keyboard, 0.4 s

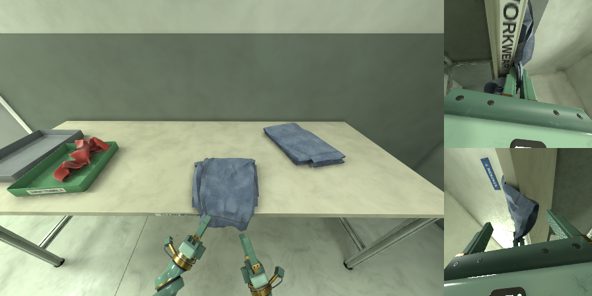R 82 589 228, -31 -44 84, -1 89 46, 104. L -51 536 275, 53 -31 79, 0 -93 -37, 8. Base. Head 0 37. Camera 1339, 0 60 80, 100 0 0

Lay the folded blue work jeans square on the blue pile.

R> a11 f4 w22 i5 e3 j2 x3 L> x1
